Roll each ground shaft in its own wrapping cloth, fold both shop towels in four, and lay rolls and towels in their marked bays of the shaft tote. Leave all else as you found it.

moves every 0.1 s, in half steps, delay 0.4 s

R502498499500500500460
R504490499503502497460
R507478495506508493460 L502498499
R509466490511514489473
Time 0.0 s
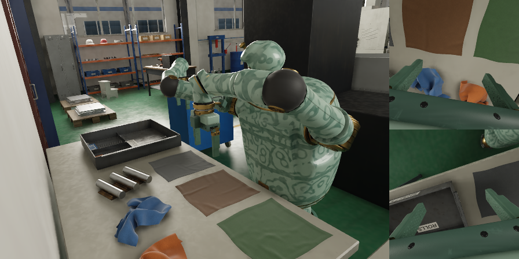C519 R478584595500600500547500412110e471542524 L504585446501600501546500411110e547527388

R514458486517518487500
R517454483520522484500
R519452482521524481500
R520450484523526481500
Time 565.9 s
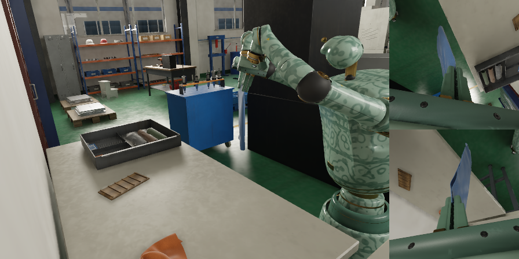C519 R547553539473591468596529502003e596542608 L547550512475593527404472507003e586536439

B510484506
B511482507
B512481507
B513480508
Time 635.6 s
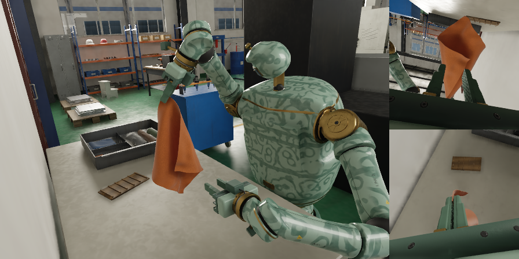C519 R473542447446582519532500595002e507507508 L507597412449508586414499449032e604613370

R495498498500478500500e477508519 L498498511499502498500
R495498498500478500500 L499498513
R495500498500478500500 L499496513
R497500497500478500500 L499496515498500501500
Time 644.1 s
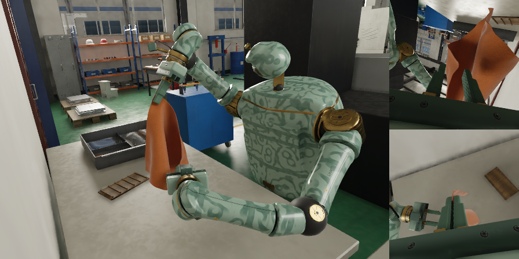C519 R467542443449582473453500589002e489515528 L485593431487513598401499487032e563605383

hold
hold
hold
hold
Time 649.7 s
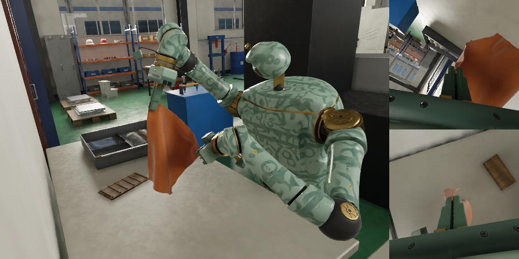C519 R464547441465592483451497587002e489517520 L498587449452547574431533435002e575598370

R496510500504500494500 L515488516491480482500
R497510499504500494500 L513488512492480484500
R497512499504500494500 L514486514494478483500
R497512499504498494500 L514486514493480481500
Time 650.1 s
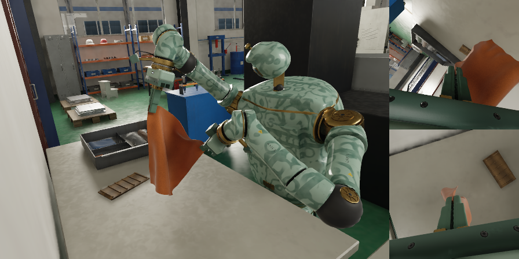C519 R463549441469594486450497587002e489518519 L502584451448557563447537423002e573588368

R497512499504498494500 L512486515493480481500
R496510501504498494500 L510486515493478481500
R498512501504500494500 L511486517491478482500
R497512499504500494500 L511484517491480482500
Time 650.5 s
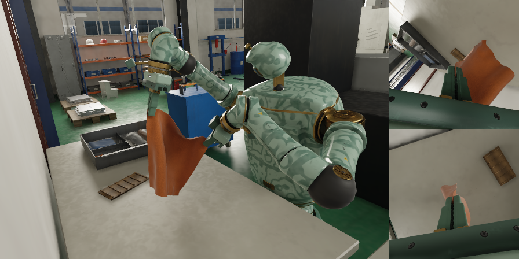C519 R462552441474596489450496586002e489519516 L505582454447567552464538415002e568576368

R497512499506498493500 L510484515493480481500
R497512499505498492500 L508486514493480481500
R497512499504500494500 L506486517494480483500
R496512500504500494500 L506484517492478484500
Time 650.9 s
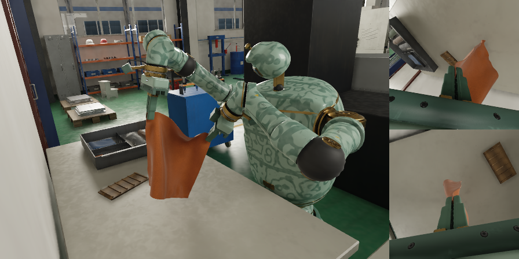C519 R461554441478597492449496586002e488520514 L507579457450577540483536408002e563561372

R496512500504498494500 L507484519491478482500
R497514499504498494500 L505484519491480482500
R497514499504500494500 L503484518493480481500
R497514499504500494500 L500484517494478483500
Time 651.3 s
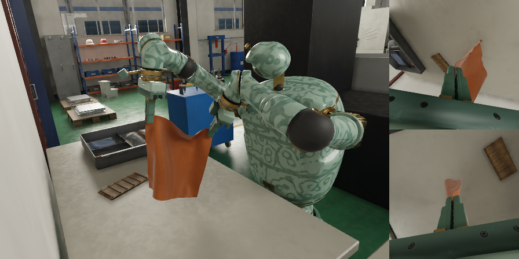C519 R460557440483598495448495585002e488522511 L508576460455585529501533405002e559547378

R498514501504498494500 L499484515494478483500
R498514501504498494500 L498484518494480483500
R497514499504500494500 L498484518491480482500
R497514499504500494500 L496482517491480482500
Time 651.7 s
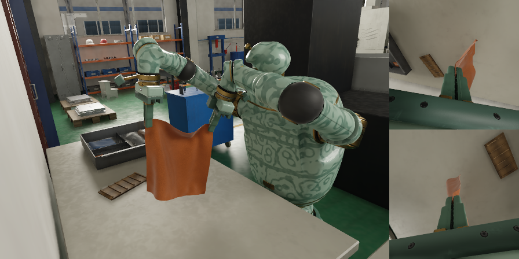C519 R460560440488599498448495585002e488524508 L509573464463592517520525405002e557535388

R497514499504498494500 L496482517494480483500
R497512499504498494500 L498484516494482485500
R497510499504500494500 L499486513495484487500
R500508500503500497500 L497490510495488491500
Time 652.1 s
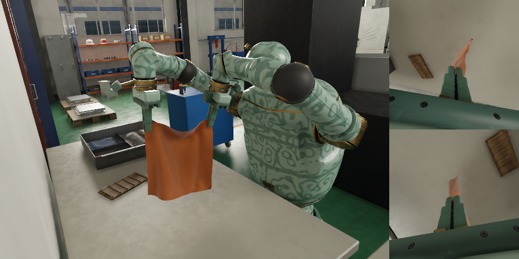C519 R459564440493600501447495585002e488526506 L508570467474596506537516409002e556525399

R500506500 L499492509496492495500
L500496504499496496500
L501498502
hold
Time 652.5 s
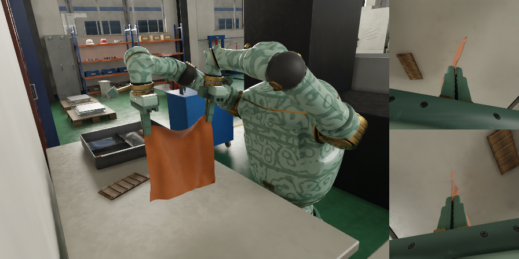C519 R458566440497600504446495584002e488528502 L507567470484599500550508414002e555519409

hold
R501498502
hold
hold
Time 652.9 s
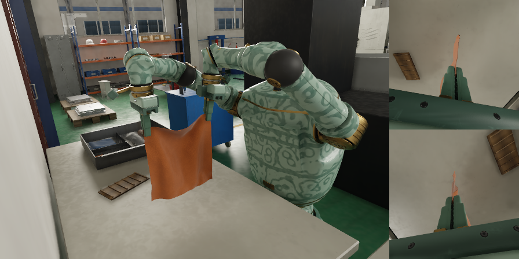C519 R458567439497600504446495584002e488528502 L507566471486599498552506415002e555518413

hold
hold
hold
hold
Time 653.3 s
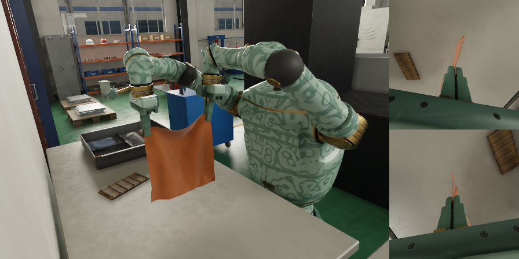C519 R458567440497600504446495584002e488528502 L507566471486599498552506415002e555518412

hold
hold
hold
hold
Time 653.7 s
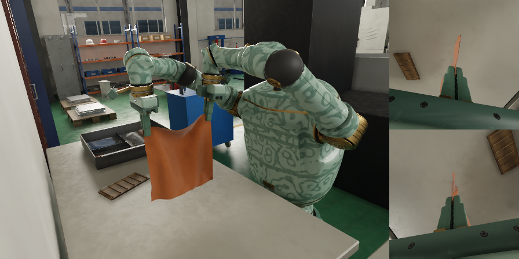C519 R458567440497600504446495584002e488528502 L507566471486599498552506415002e555518412

hold
hold
hold
hold
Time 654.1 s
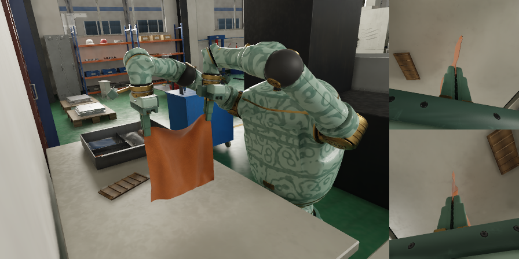C519 R458567440497600504446495584002e488528502 L507566471486599498552506415002e555518412

hold
hold
hold
hold
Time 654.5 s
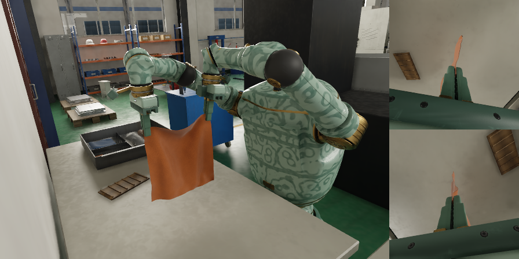C519 R458567440497600504446495584002e488528502 L507566471486599498552506415002e555518412

hold
hold
hold
hold
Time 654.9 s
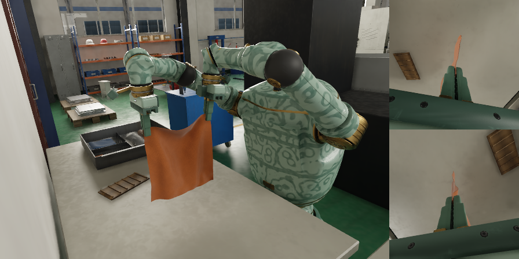C519 R458567440497600504446495584002e488528502 L507566471486599498552506415002e555518412

B499500500
B491500500
B478500500
R508496503500500500500 B463500500
R508494505 B451500500
B444500500
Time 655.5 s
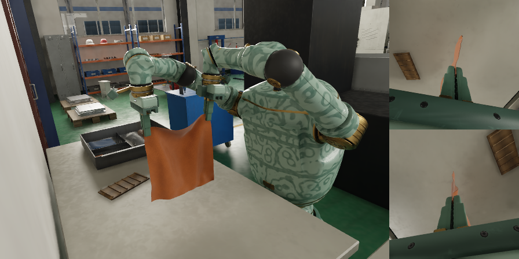C519 R458567440497600504446495584002e488528502 L507566471486599498552506415002e555518413

B440500500
B441500500
B445500500
B455500500
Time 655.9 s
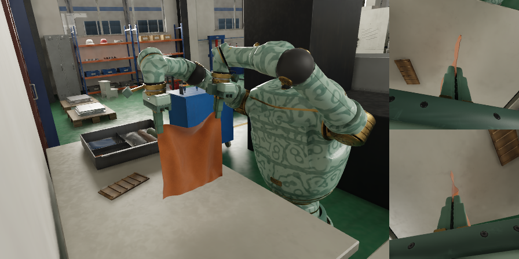C519 R470567447498600505446495584002e500528509 L519566478486599498552506415002e567518420

B468500500
B483500500
hold
hold
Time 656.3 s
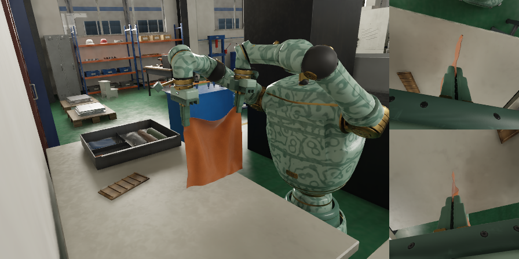C519 R491567460497600504446495584002e520528522 L540566492486599498552506415002e587518433

hold
hold
hold
hold
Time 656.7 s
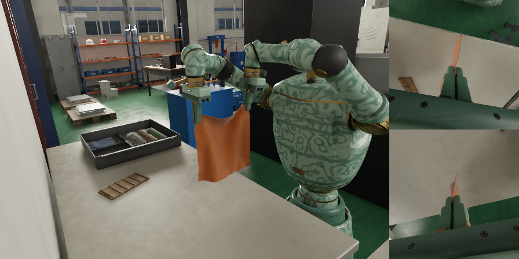C519 R498567465497600504446495584002e527528527 L547566496486599498552506415002e594518438

hold
hold
hold
hold
